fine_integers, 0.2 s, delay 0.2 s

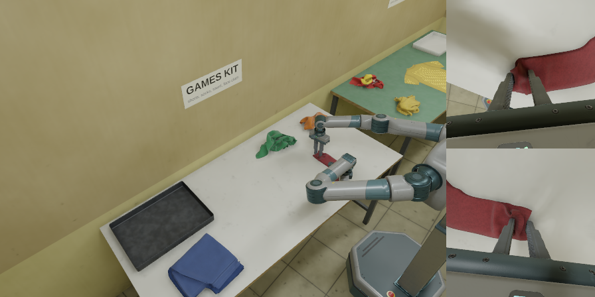R 724 66 15, -10 -1 -99, 99 7 -11, 28. L 441 198 14, 4 -5 -100, 61 -79 6, 34. Base. Camera -200 1450 1625, 60 -40 -70, -60 -80 -6
72403,6561,1524,-20966,-22385,1172,2761,44150,19817,1447,29192,10009,292,3432,0,0,0

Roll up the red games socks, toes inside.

71861,6476,1100,-20962,-22388,1216,2153,44482,19422,1170,29219,10020,271,2813,5,0,0
